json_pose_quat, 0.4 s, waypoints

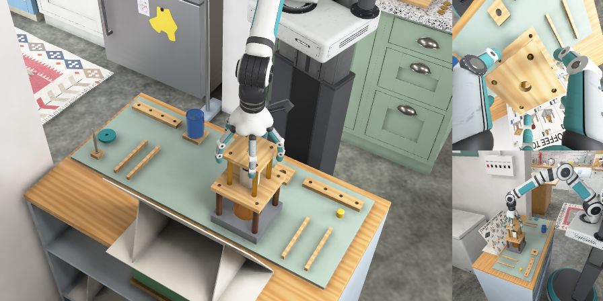R 587 322 285, 1 0 -100, 97 24 1, 140, tips 0 -78 146, 74 -24 147, 46 63 147, -46 64 146, -74 -24 147. Base. Camera 1360 1018 1333, -50 -50 -71, -72 69 2
{"arm": {"position": [0.587, 0.322, 0.285], "rotation": [0.004, 0.618, 0.786, 0.002], "gripper": 0.140, "thumb": [0.000, -0.078, 0.146], "index": [0.074, -0.024, 0.147], "middle": [0.046, 0.063, 0.147], "ring": [-0.046, 0.064, 0.146], "little": [-0.074, -0.024, 0.147]}, "base": [0.000, 0.000, 0.000]}

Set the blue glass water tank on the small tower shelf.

{"arm": {"position": [0.587, 0.321, 0.309], "gripper": 0.141, "index": [0.075, -0.025, 0.147], "ring": [-0.046, 0.063, 0.147], "little": [-0.075, -0.025, 0.147]}}
